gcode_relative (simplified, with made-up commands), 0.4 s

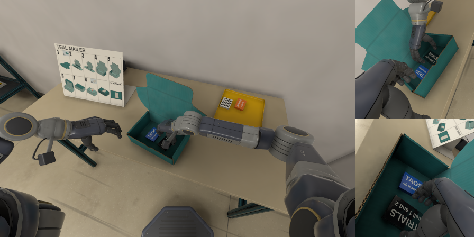R 454 53 892, 0 0 -100, 63 77 0, 66, tips 15 6 124, 21 86 126, 4 88 126, -13 87 122, -28 90 109. L 367 262 1018, 7 -10 -99, -56 82 -12, 76, tips 15 -1 124, 21 -92 125, 4 -93 125, -13 -92 121, -28 -94 107. Base. Head 0 52. Camera 108 1 1490, 61 0 -79, 0 -100 0

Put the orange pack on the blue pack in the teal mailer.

T1 G91 G1 X-26.2 Y-42.2 Z65.1 A0.0 B-0.1 C-3.9 S67.9
T1 M100 (thumb) -0.1 -2.1 0.0
T1 M100 (index) 0.0 2.2 0.0
T1 M100 (middle) 0.0 2.2 0.0
T1 M100 (ring) -0.1 1.5 0.1
T1 M100 (little) -0.1 2.0 -1.0
T2 G91 G1 X0.0 Y0.0 Z0.0 A0.0 B0.0 C0.0 S76.4
